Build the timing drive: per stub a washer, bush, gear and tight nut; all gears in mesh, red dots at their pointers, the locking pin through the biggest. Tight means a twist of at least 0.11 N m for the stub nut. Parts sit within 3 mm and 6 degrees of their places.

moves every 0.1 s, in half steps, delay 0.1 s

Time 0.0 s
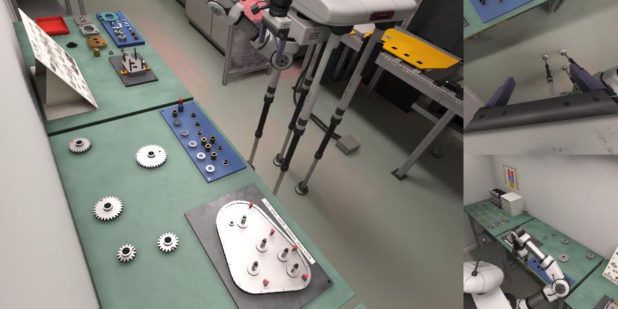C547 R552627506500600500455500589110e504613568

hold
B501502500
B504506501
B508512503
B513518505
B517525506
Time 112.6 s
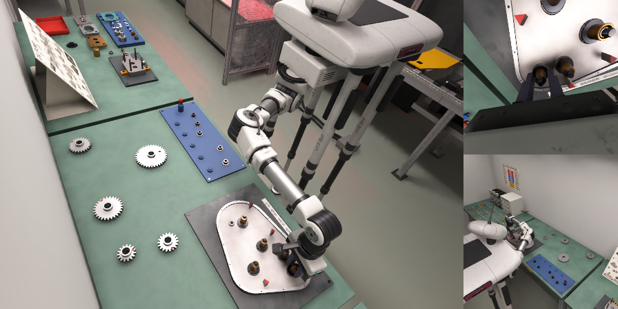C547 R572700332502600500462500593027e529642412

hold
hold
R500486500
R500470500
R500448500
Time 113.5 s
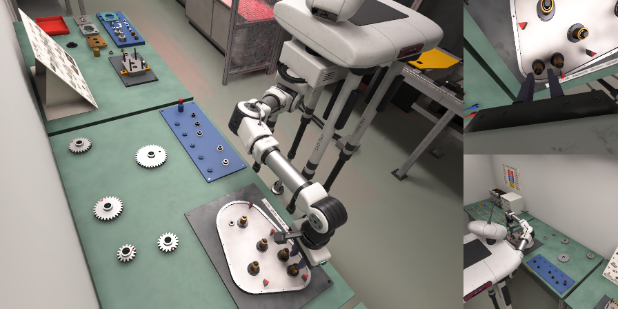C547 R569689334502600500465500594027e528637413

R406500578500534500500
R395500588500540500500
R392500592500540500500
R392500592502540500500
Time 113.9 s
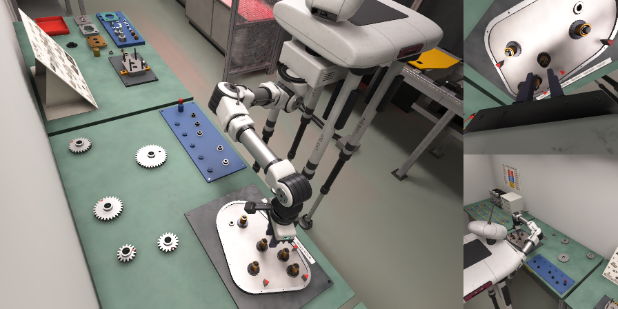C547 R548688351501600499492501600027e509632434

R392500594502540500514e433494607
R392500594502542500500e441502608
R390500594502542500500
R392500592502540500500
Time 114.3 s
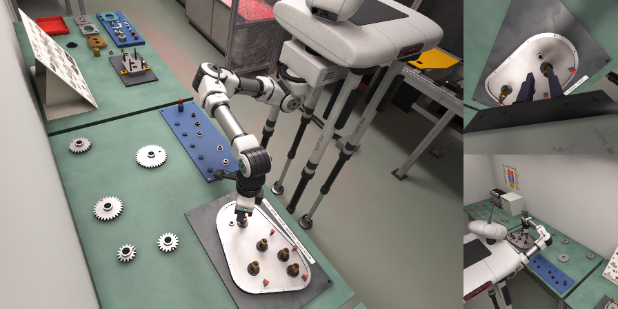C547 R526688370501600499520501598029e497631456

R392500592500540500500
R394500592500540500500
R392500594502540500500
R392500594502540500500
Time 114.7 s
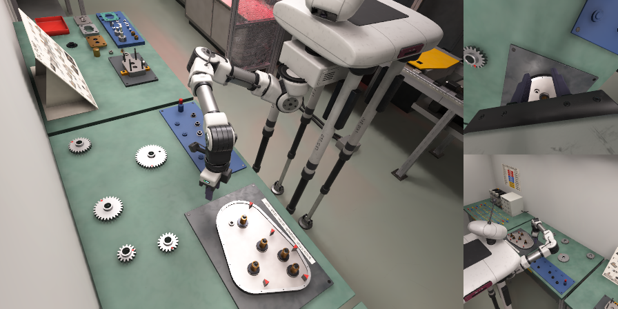C547 R505688388501600499546501589041e492630478

R392500594502540500500
R392500592502540500500
R392500592502540500500
R394502592502540502500
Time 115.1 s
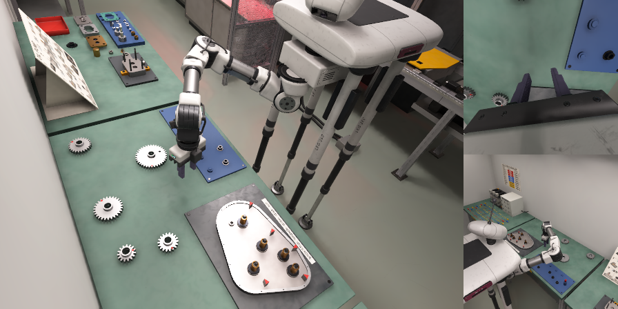C547 R483688407501600500569500572041e492630497

R394500592500540502500
R399502591500538500500
R403504585502536500500
R417516573502530500500
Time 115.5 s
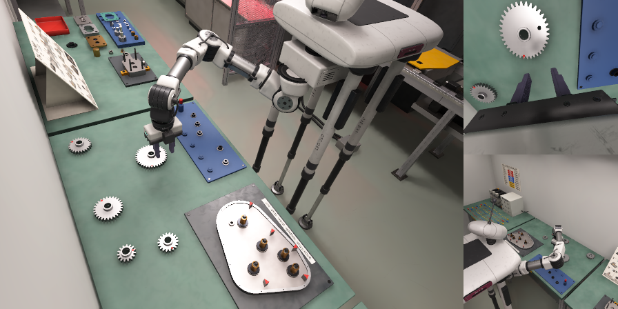C547 R463689424501600500586500551041e494632509

R435526555502524502500
R460540536500516502500
R478542520500510502500
R491534509
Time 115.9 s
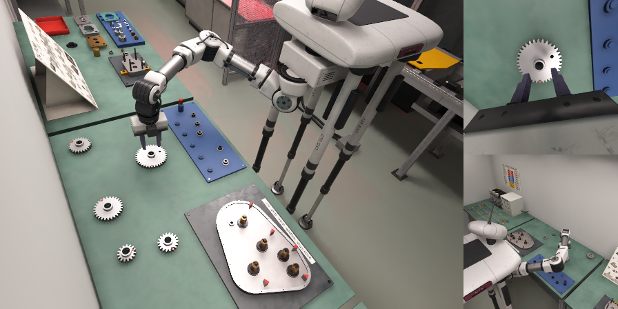C547 R453696433500600500592500540041e494635513

R496518502
R500508500
hold
hold
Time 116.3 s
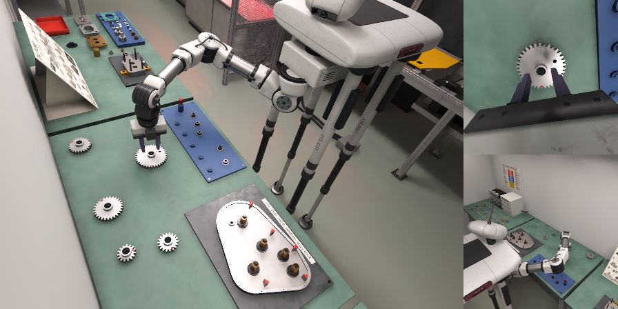C547 R453698433500600500592500539041e494636514

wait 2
R500506498
R500514496500500498500
R502528496
R502538498
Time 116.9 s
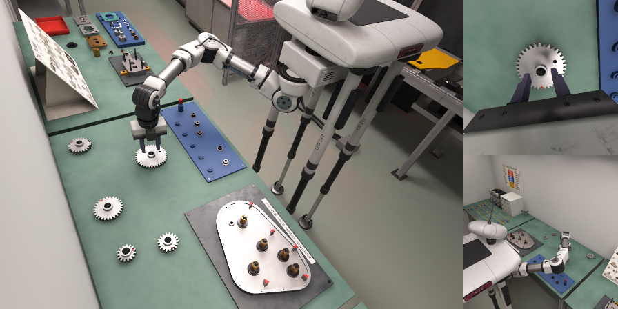C547 R453699433500600500592500539041e494637513

R500534500
R500522500
R500510500
hold
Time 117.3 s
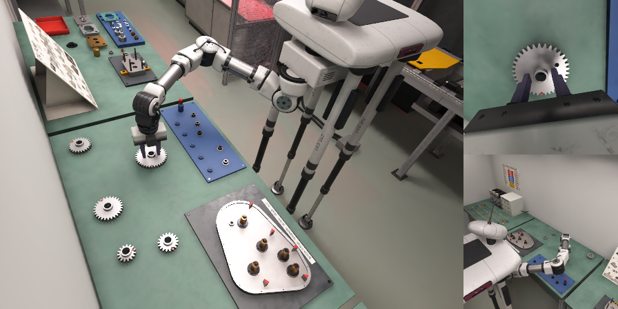C547 R453705432501600500592499539041e493640513

hold
R500500500500500500460
hold
hold
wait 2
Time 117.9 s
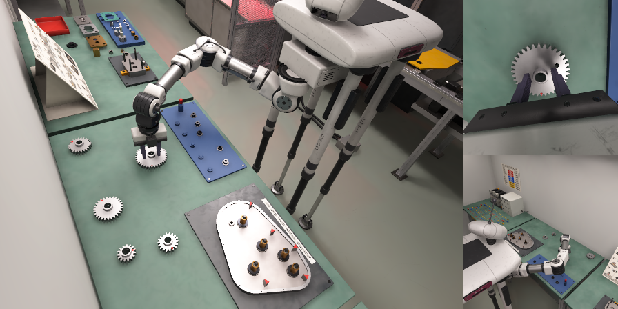C547 R453706432501600500592500539039e493640513

hold
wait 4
R502490500
R504474496500496500500
R518440486500484500500
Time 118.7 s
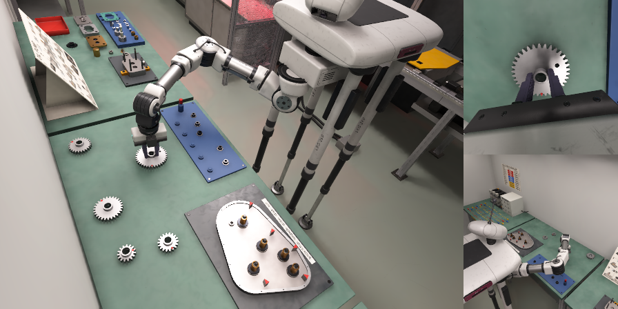C547 R453706432501600500592499539028e493640513

R536408470500468500500
R565392447500446500500
R587406430500426500500
R600438417500412500500
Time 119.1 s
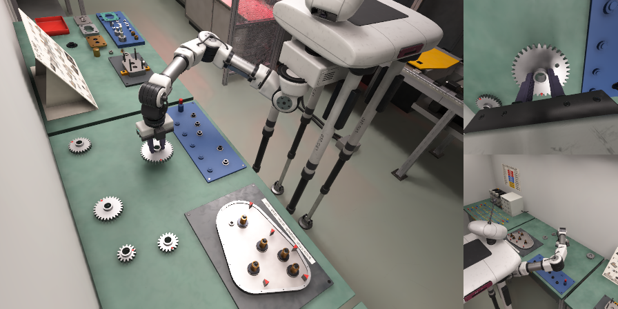C547 R462689425501600500578499563028e494634511

R607470416500408500500
R607488416500408498500
R607494416500408498500
R607494416500408500500
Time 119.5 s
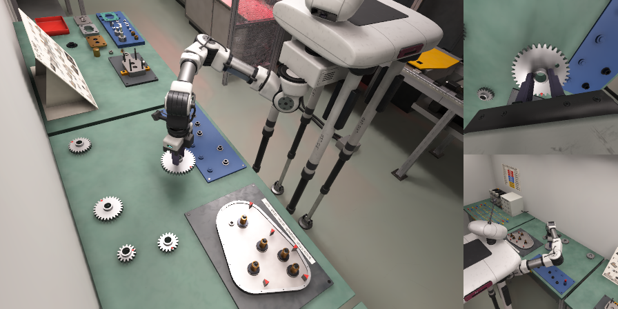C547 R486684407500600501517499599028e491632496

R609494416500408500500e492508416
R609494416500408500500e497506409
R609494416500408498500e504504402
R607494416500408498500
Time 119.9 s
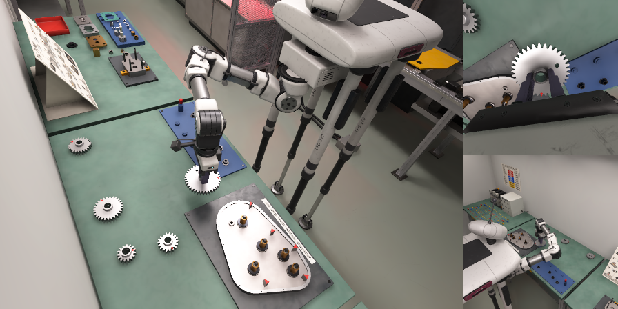C547 R507685390500600501454499589028e490634478

R606494418500408500500
R600494421498412500500
R593494428500420500500
R575496442500436500500
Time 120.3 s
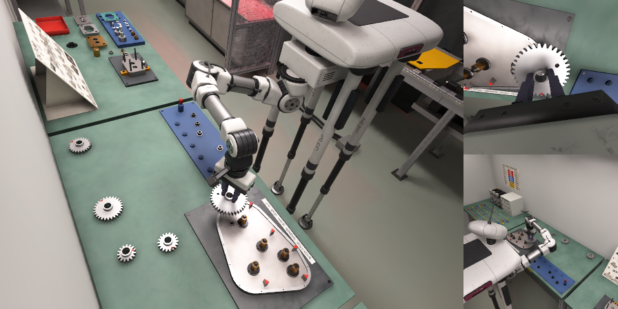C547 R527685375500600500411499546028e494637458

R557500456500452500500
R535504474498470500500
R520504484500482500500
hold
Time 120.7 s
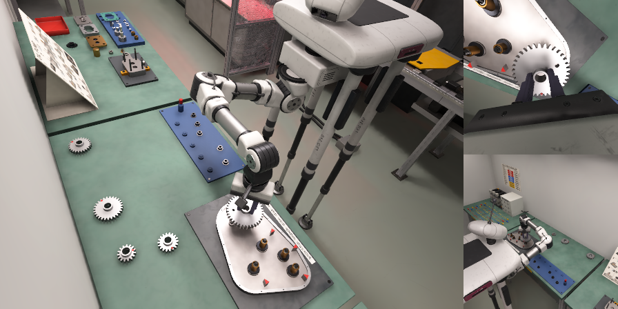C547 R536686368499600500402499522028e497639449

R502496498500498500500
hold
R500494502
hold
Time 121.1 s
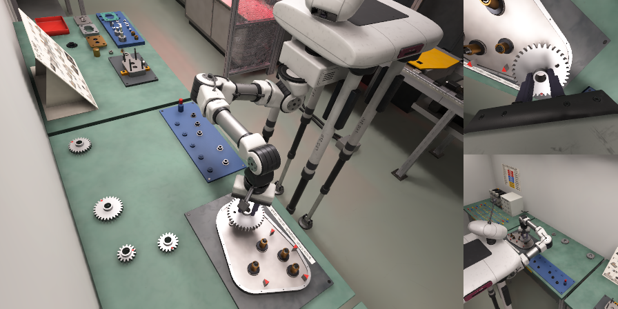C547 R536687368499600500402499521028e497639448

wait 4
R500496500
R500498502498500498500
R500502502496498498500
R500504502
R502506502
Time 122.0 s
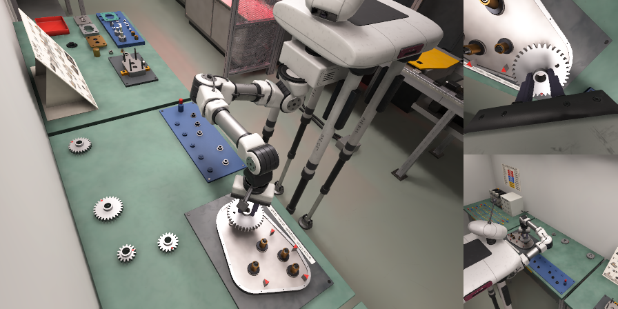C547 R536688368501600498402501520028e496640450

R502506502
R500506502
R500504500
R500506500
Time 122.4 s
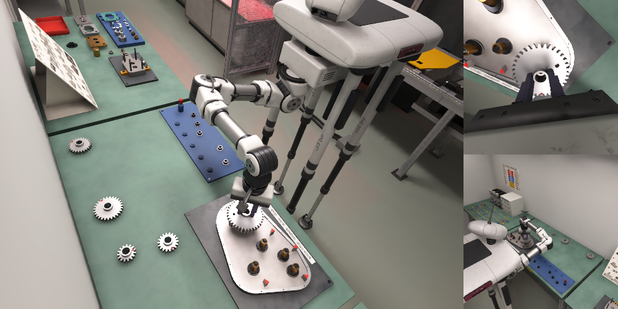C547 R536690368500600498402501520028e496641450

R502506500
R500506502
R500504502
R500504500
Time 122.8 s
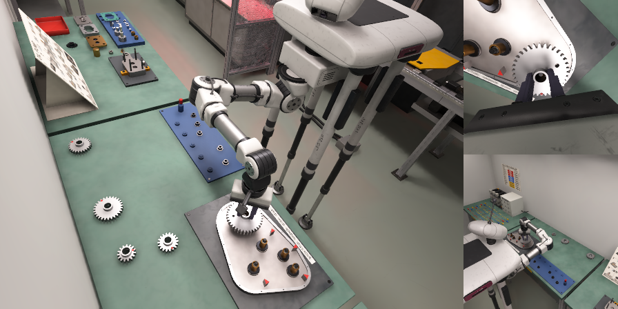C547 R536693368501600498402501520028e496642450

R500504500
R500506500
R500506502
R502506502
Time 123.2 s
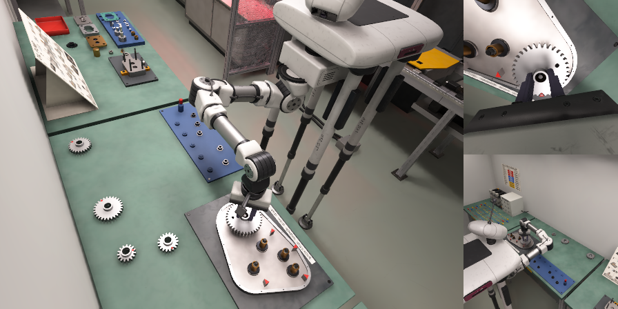C547 R536695368501600498402501520028e495644450

R502504500
R502504500
R500504500
R500504502
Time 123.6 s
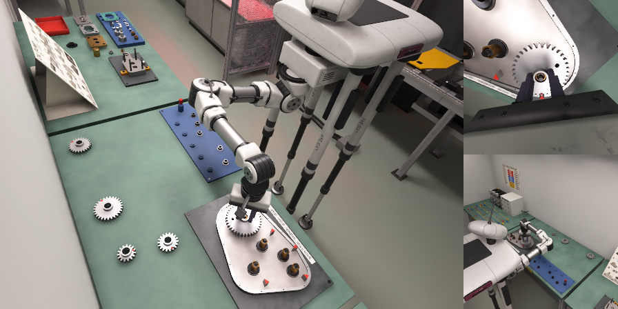C547 R536697368501600498402501520028e495645449

hold
hold
R500502500502500500510
R500500500502500500508
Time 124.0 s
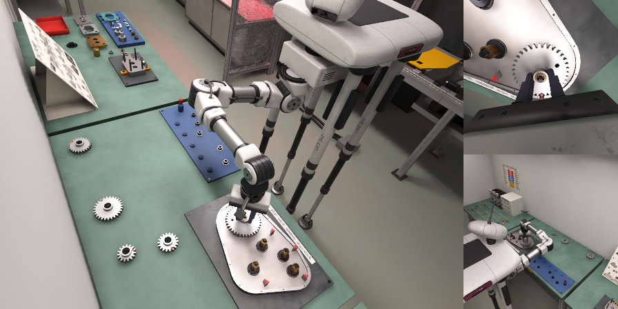C547 R536698368501600499402501520028e495645449

R500500500500500500500
hold
hold
hold
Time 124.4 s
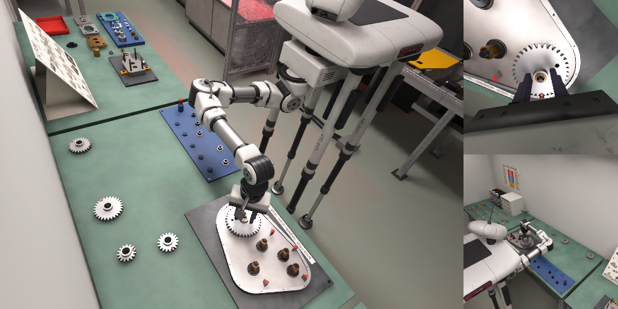C547 R536698368501600499402501520036e495645449

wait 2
R500492500
R500480500
R500458500
R500444500
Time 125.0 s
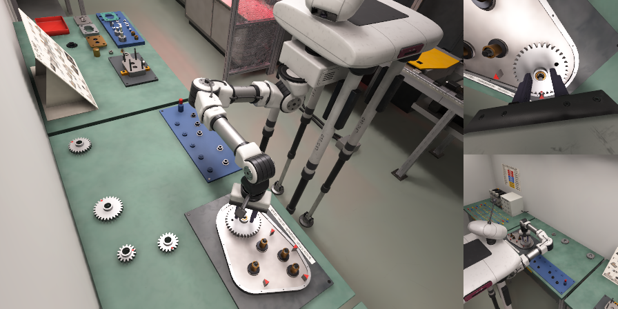C547 R536694368501600499402501520036e496643449

R500450500
R502468500
R502486500
hold
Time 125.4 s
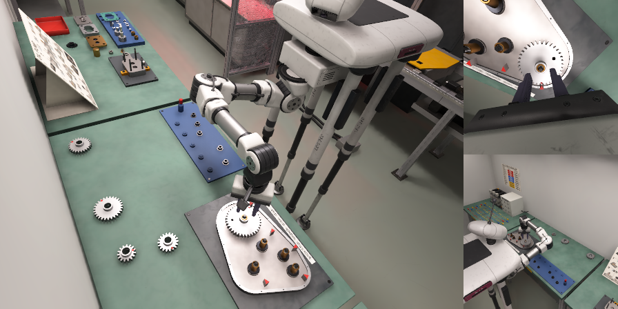C547 R536687368501600499402501520036e496640449

hold
hold
B504499500
B516494500
B531489500
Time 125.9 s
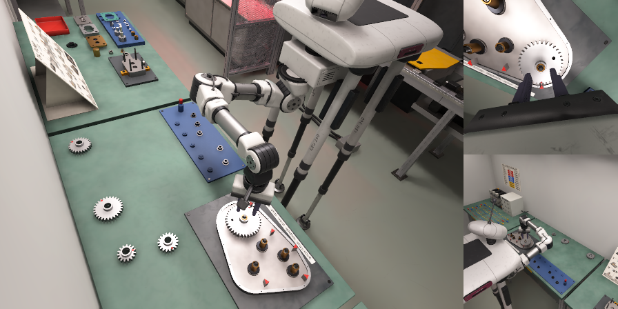C547 R535686368500600499402501520036e494639449

B543484500
B547483500
B541485500
B527490501
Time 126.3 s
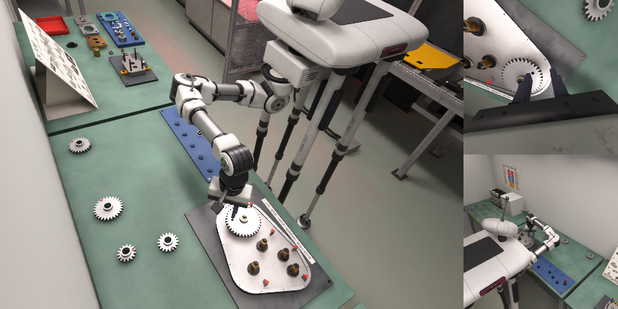C547 R518687364501600499402501520036e481640446

R502498500
hold
hold
hold
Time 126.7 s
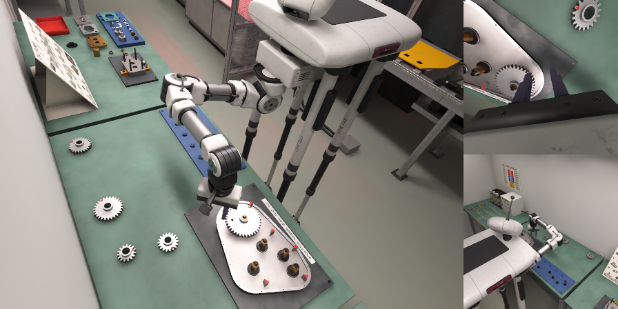C547 R514687363501600499402501520036e474640444

hold
hold
hold
R488500503500506500500
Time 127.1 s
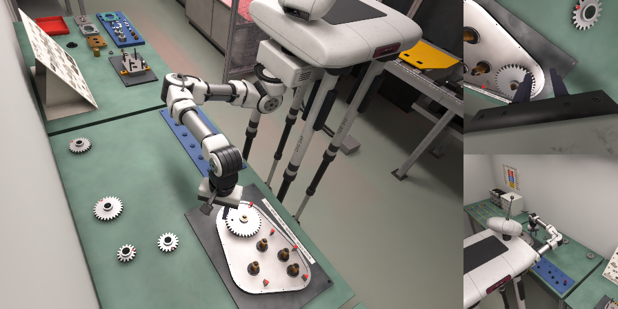C547 R514687363501600499402501520036e474640444

R471500505500516500500
R434500510500540500500
R398500514500562500505
R369500519500576500500
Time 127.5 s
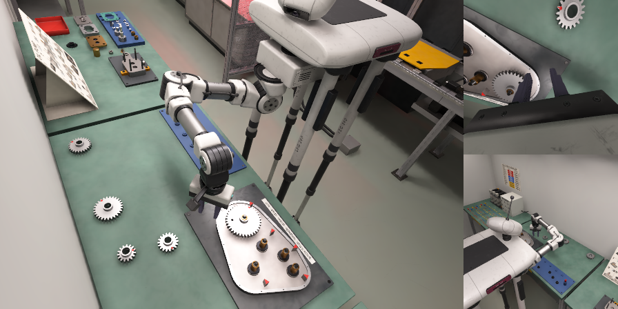C547 R502687365500600499410501544036e472639450

R359500522500582500500
R355500521500586502500
R355500521500588502500
R355500521500586502500
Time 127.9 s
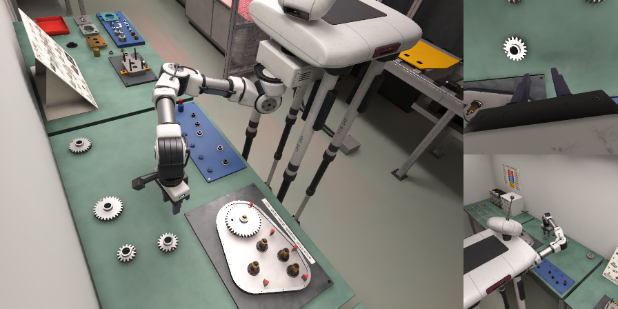C547 R473687369500600499449501586041e469638459

R354500523500586500500
R359500522500584502500
R365502520502580502500
R385512517502568502500
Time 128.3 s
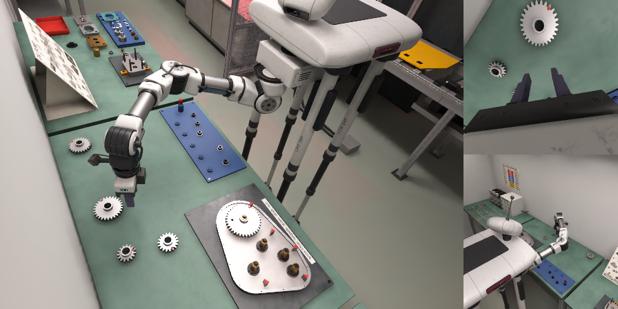C547 R445687373500600500506500600041e469639459

R408524513500556502500
R439538507500536502500
R466542502500520502500
R488534501500508502500
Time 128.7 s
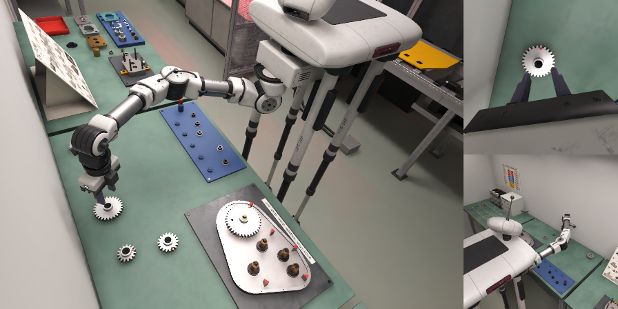C547 R431693375500600501534499594041e469643456

R496520502
R500506500
hold
hold
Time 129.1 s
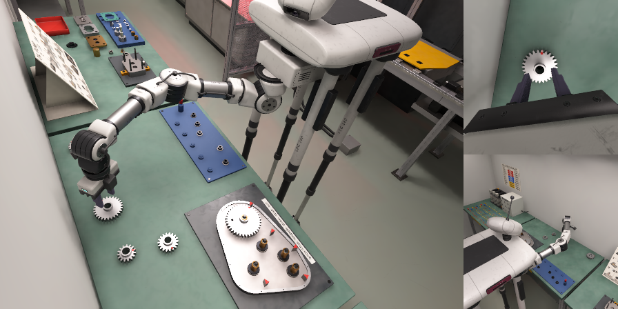C547 R430696375500600500535500594041e468644456

hold
R500500500
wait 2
R500508498498500498500
R500518496
R500536496
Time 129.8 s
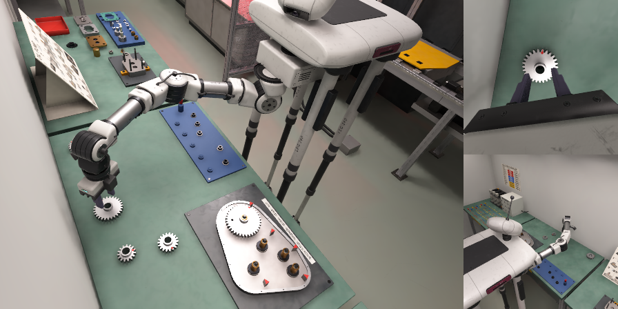C547 R430697374500600500535500594041e468644456

R500548496
R500544498
R500528500
R500514500
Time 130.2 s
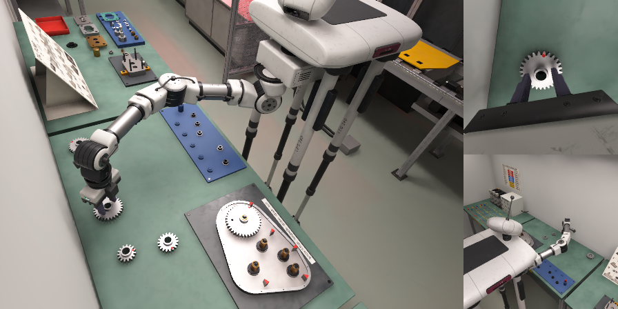C547 R431705374501600500535500594041e468648456

hold
R500500500
R500500500500500498460
hold
hold
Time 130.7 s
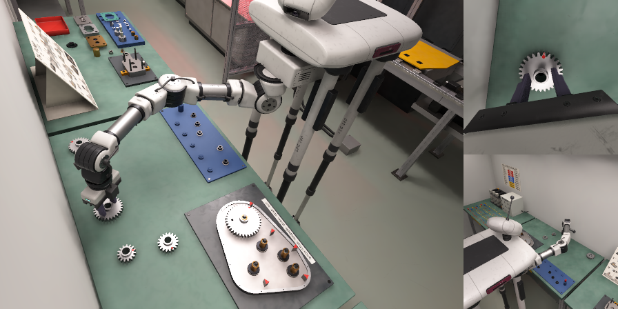C547 R431706374501600499535500594041e467649456

hold
hold
hold
hold
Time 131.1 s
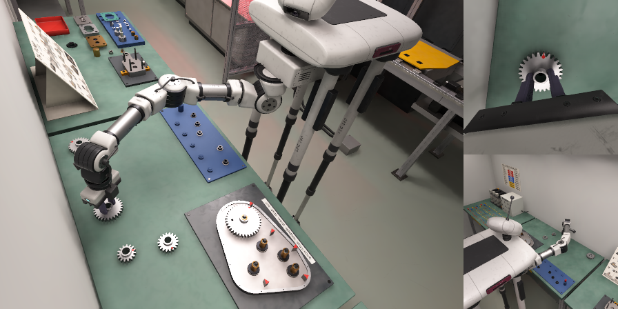C547 R431706374501600499535500594029e467649456

hold
R502488500
R506472499500502500500
R525440493500510502500
R552414488500518502500
R587402480500530500500
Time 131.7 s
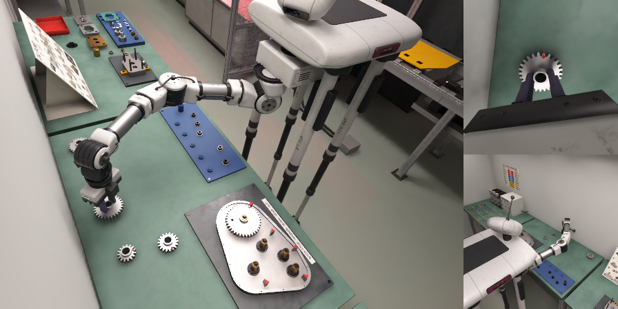C547 R434699373501600499539500592029e468644457

R612414475498540500500
R628444471500546500500
R634474472500548500500
R636492470500548500500
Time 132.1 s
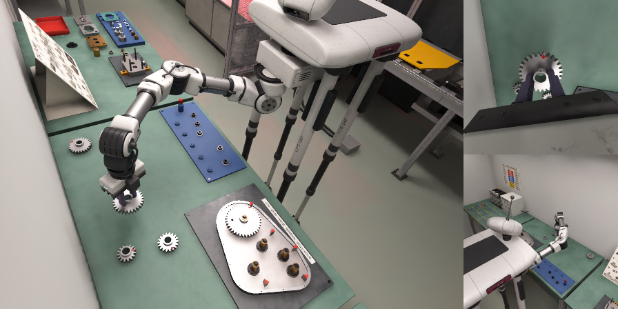C547 R452685369500600499559501580029e470636458

R634496470498548500500
R636496470498548500500
R634498470498548500500
R636498470500546500500e520494452
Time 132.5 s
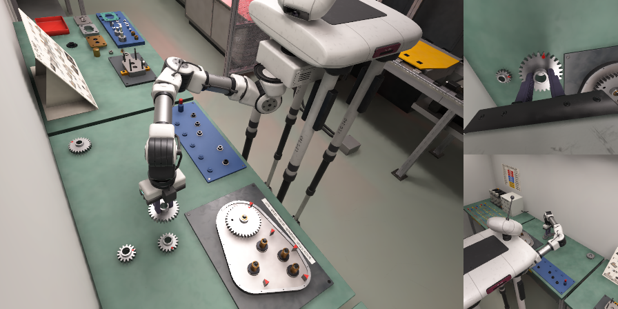C547 R479685364500600499583501556029e473631454

R634496470500548500500e522500446
R634496472500548498500
R634496472498548500500e532504435
R634496472498548500500e536506432
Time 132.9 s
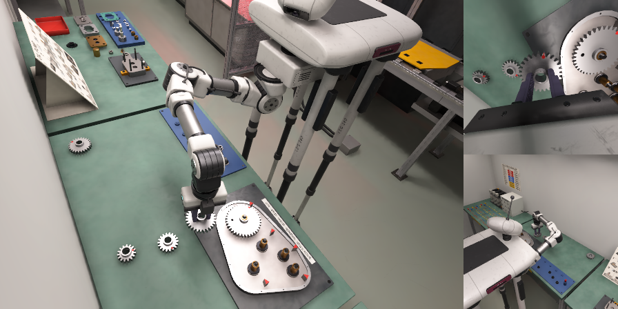C547 R510685357500600500597500523029e479630441

R634498472498546500500
R628496473500546500500
R620496474500542500500e551508429
R599496477500536500500e541518440
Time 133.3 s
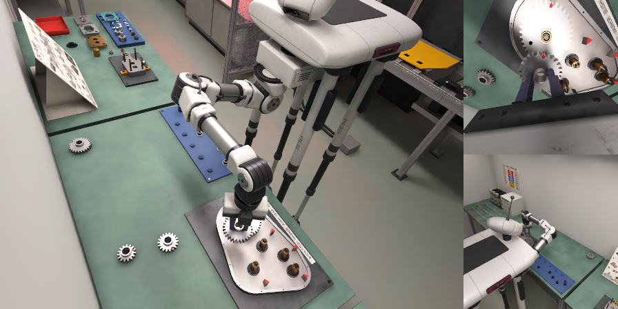C547 R536685352500600500600500491029e489630426

R577500483498528498500e533514456
R548498489498518500500e525498477
R527498495500510500500e516496488
Re507496495
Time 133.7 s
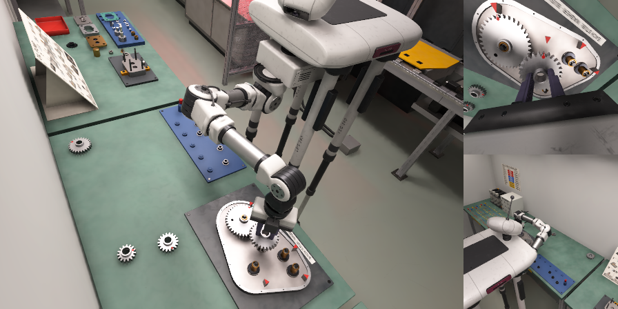C547 R550685349500600499597500474029e494632420

R502498500
hold
hold
hold
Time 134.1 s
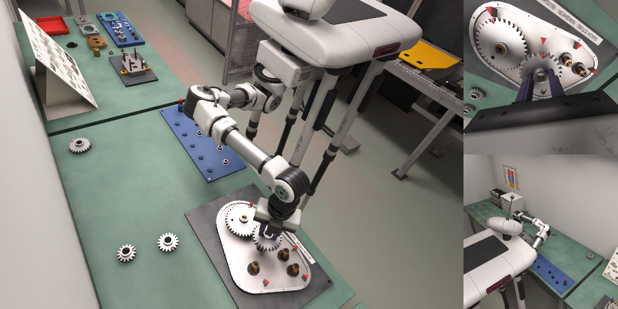C547 R550685349500600500596500473029e494631420

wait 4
R500498502
R500500504500498496500
R500504504
R500508502
R500510500
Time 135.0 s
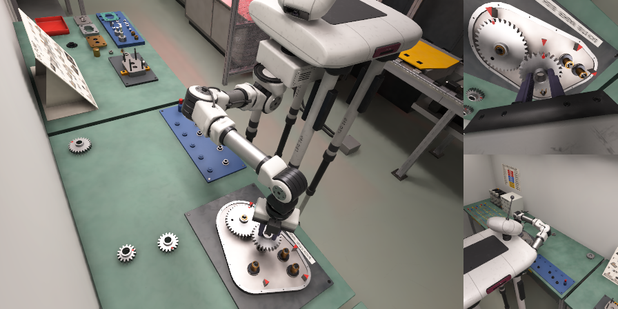C547 R550687349502600500597499474029e493633420

R500508500
R500508502
R500508502
R500510500
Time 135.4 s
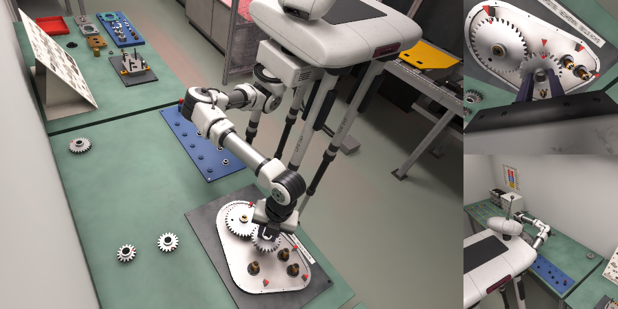C547 R550689349502600500596498474029e493634420

R500508500
R502508500
R500508502
R500508500
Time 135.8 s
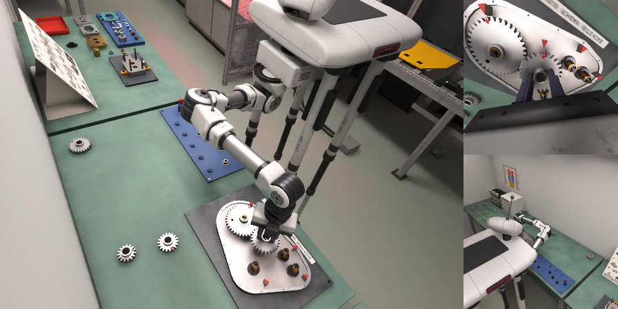C547 R550691349502600500596498474029e493635420

R500508500
R500508500
R500510500
R500510500
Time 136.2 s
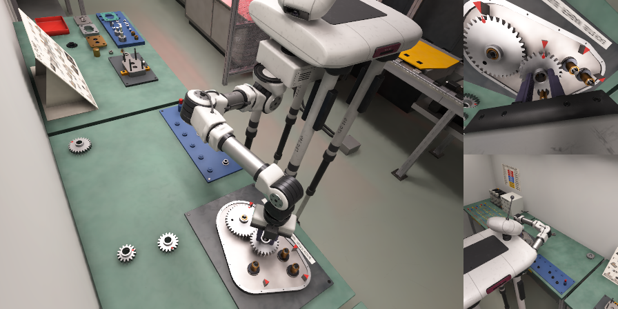C547 R550694349502600500596498474029e492636420

R500508502
R500508502
R500508500
R500508500
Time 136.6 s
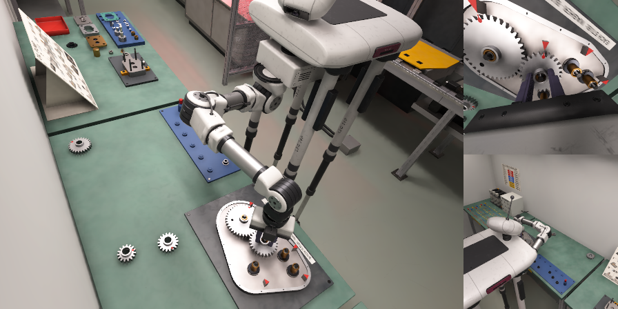C547 R550696349502600500596498474029e492637419

R500508500
R500506500
hold
hold
